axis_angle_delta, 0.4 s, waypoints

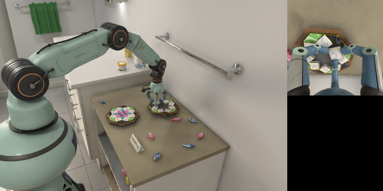R 609 196 33, 0 0 -100, 48 88 0, 33, tips 0 -26 132, 21 11 132, -21 11 132. Base. Camera 73 -761 732, 37 78 -51, 90 -43 -1

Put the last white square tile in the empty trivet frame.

position: 0.1 -0.1 -0.5; rotation: 0.00 0.00 1.00 4.8; gripper: 1.8; thumb: 0.0 0.3 -0.2; index: -0.4 -0.3 -0.2; middle: 0.4 -0.3 -0.2
base: 0.0 0.0 0.0
